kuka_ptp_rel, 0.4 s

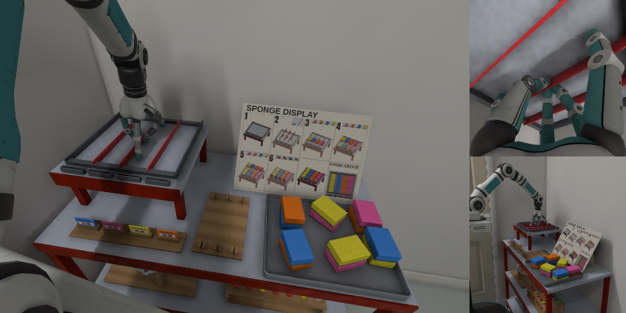R joints -26 42 89 6 48 -78, 601 281 178, 0 8 -100, -16 98 8, 1, tips 0 -8 146, 89 -29 145, 6 7 147, -5 7 148, -90 -29 145. Torso joints 759. Base. Camera 99 -156 596, 76 20 -62, 29 -96 5

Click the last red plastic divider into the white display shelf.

PTP_REL {A1 -0.03, A2 0.52, A3 -0.12, A4 0.03, A5 -0.37, A6 -0.02}
GRIP(0.0)
SET_middle({middle_x -1.4, middle_y -0.3, middle_z -0.4})
SET_ring({ring_x -1.4, ring_y 0.7, ring_z 0.0})
